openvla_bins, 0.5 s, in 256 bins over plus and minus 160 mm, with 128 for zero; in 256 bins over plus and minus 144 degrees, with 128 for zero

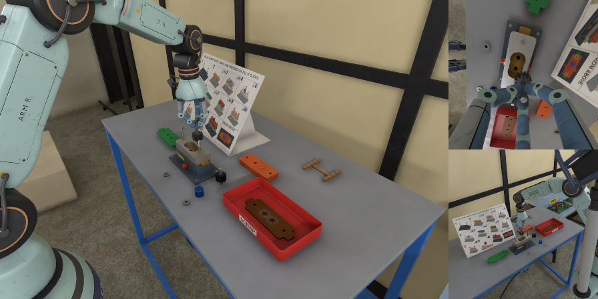R -89 -84 895, 7 84 54, 94 -24 25, 4, tips 0 -9 146, 9 5 146, -10 5 146. Base. Camera 568, -4 -84 -53

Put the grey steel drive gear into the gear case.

107 138 143 128 128 128 0 128 128 128 128 128 128 128 128 128 128 128 128
